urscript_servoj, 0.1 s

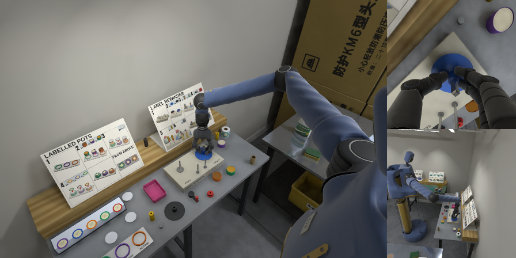R joints 86 63 -109 88 -70 1 -88, 710 -584 83, -6 2 -100, -91 -40 5, 15, tips 0 -19 177, 15 15 178, -15 23 178. Torso joints 837. Base. Camera 279 354 1155, 35 -67 -66, -88 -47 0
servoj([1.5037, 1.0946, -1.9047, 1.5319, -1.2241, 0.0199, -1.5435])
rq_move(229)
set_thumb([0.000, -0.019, 0.177])
set_index([0.015, 0.015, 0.178])
set_middle([-0.015, 0.023, 0.178])
set_torso([0.837])
set_base([0.000, 0.000, 0.0000])

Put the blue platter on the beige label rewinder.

servoj([1.5036, 1.0953, -1.9044, 1.5332, -1.2234, 0.0191, -1.5423])
rq_move(209)
set_thumb([0.000, -0.027, 0.177])
set_index([0.015, 0.026, 0.178])
set_middle([-0.015, 0.030, 0.178])
